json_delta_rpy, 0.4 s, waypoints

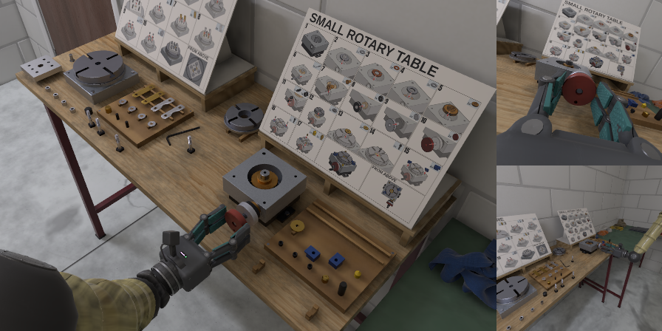R 572 -567 921, 100 -7 0, -7 -100 0, 56. Base. Camera 181 -946 1650, 53 45 -71, 65 -76 0

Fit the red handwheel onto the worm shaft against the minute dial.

{"arm": {"position": {"x": 8.1, "y": -0.8, "z": -0.2}, "rotation": {"roll": -0.1, "pitch": 0.1, "yaw": 0.0}, "grip": 0.39}}
